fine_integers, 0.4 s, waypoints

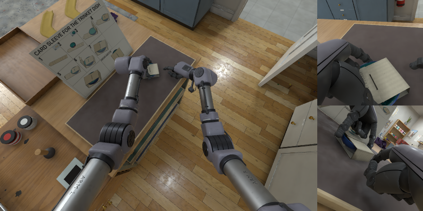R 670 -133 15, 30 30 -91, 64 65 42, 0, tips 33 78 95, 26 110 121, 5 40 64, -11 38 59, -27 36 54. L 705 3 39, -6 -42 -90, -100 4 5, 63, tips 13 7 124, 25 -98 126, 5 -43 69, -11 -40 61, -27 -38 56. Base. Camera 216 -5 727, 36 -3 -93, -9 -100 0
66986,-13306,1536,11088,26989,5916,0,3290,7795,9451,2648,11035,12115,500,4020,6398,-1125,3777,5896,-2690,3642,5422,70468,309,3921,19238,-19906,3806,6285,1342,707,12440,2518,-9814,12595,500,-4343,6861,-1143,-4014,6061,-2711,-3757,5554,0,0,0

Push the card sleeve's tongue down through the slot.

66454,-16306,5848,11080,27009,5932,0,3287,7839,9452,2625,11116,12107,500,4066,6384,-1155,3743,5958,-2661,3650,5414,69846,2150,7347,19246,-19917,3825,6486,1451,757,12439,2521,-10088,12602,500,-4343,7062,-1143,-4015,6263,-2712,-3757,5659,-3,5,0
